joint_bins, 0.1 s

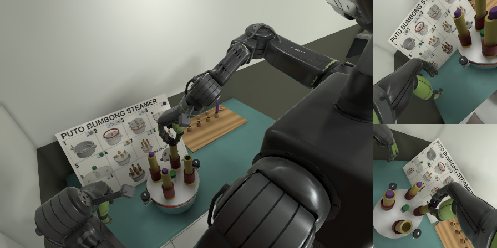R joints 104 7 -98 112 61 -73 85, 397 112 1048, 3 1 -100, 89 45 3, 8, tips 14 35 124, 23 57 125, 6 58 124, -10 42 58, -22 41 53. L joints 9 25 33 127 50 -112 -21, 369 369 972, 0 0 -100, -93 36 0, 41, tips 15 -19 124, 23 -75 125, 6 -75 125, -10 -40 66, -22 -39 60. Torso joints 457. Base. Camera 11 356 1470, 61 -49 -62, -66 -75 -6

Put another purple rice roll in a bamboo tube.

128 128 128 128 128 128 128 0 128 128 128 128 128 128 128 128 128 128 128 128 128 128 128 128 128 128 128 128 128 128 108 128 128 128 128 128 128 128 128 128 128 128 128 128 128 128 128 128 128 128
